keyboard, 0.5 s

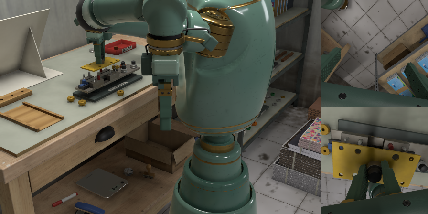R -223 501 1441, 0 100 -1, 23 1 97, 24. L 7 362 740, 0 100 0, -2 0 -100, 110. Base. Camera 638, 0 43 90, 100 1 0

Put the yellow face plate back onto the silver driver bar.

R> a6 f29 x10
